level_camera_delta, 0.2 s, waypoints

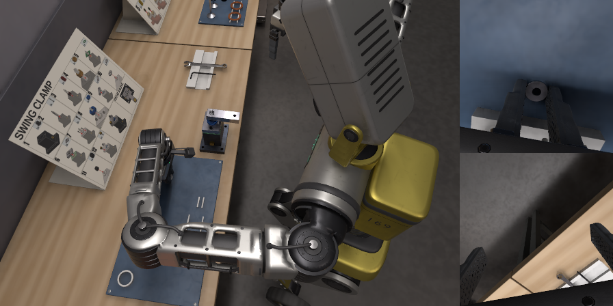R 150 664 765, 0 100 0, -65 0 -76, 110. L -214 884 431, 0 100 1, -14 1 -99, 23. Base. Camera 898, -2 87 50, 100 2 0

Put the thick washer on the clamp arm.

L506478506500499500477 B500500500
